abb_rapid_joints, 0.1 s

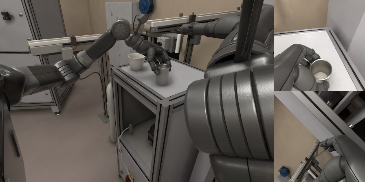R joints 58 19 -21 140 17 -72 109, 459 -54 740, 46 89 7, 84 -45 28, 96, tips 15 -12 123, 21 106 124, 4 106 125, -13 107 122, -28 104 102. L joints 70 43 -34 98 71 -77 51, 584 175 534, 0 -60 -80, -100 -1 0, 45, tips 15 -16 124, 21 -76 125, 4 -77 126, -12 -70 122, -28 -72 109. Torso joints 210. Camera 157 -206 760, 53 68 -50, 79 -61 2
T_ROB_R: MoveAbsJ [57.8,19.3,-21.1,139.6,17.4,-72.3,108.8], vmax, fine, tool0;
T_ROB_R: g_MoveTo 96.0;
T_ROB_R: Set_thumb [14.9,-12.0,123.1];
T_ROB_R: Set_index [21.1,105.6,124.2];
T_ROB_R: Set_middle [3.9,106.3,125.3];
T_ROB_R: Set_ring [-12.6,106.7,121.6];
T_ROB_R: Set_little [-28.2,104.3,102.2];
T_ROB_L: MoveAbsJ [70.2,43.1,-33.6,97.6,71.3,-77.2,51.3], vmax, fine, tool0;
T_ROB_L: g_MoveTo 44.7;
T_ROB_L: Set_thumb [14.8,-16.3,124.3];
T_ROB_L: Set_index [21.0,-75.5,125.5];
T_ROB_L: Set_middle [3.8,-76.5,125.5];
T_ROB_L: Set_ring [-12.2,-70.1,121.6];
T_ROB_L: Set_little [-27.7,-71.7,109.2];
Set_torso [210.3];

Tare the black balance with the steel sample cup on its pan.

T_ROB_R: MoveAbsJ [57.8,19.3,-21.1,139.7,17.4,-72.3,108.8], vmax, fine, tool0;
T_ROB_L: MoveAbsJ [72.3,42.5,-33.4,96.9,71.9,-78.8,51.6], vmax, fine, tool0;
T_ROB_L: g_MoveTo 30.1;
T_ROB_L: Set_thumb [16.2,-33.7,121.4];
T_ROB_L: Set_index [21.2,-65.6,124.3];
T_ROB_L: Set_middle [4.0,-69.8,124.1];
T_ROB_L: Set_ring [-12.2,-69.9,121.7];
T_ROB_L: Set_little [-27.7,-71.5,109.2];
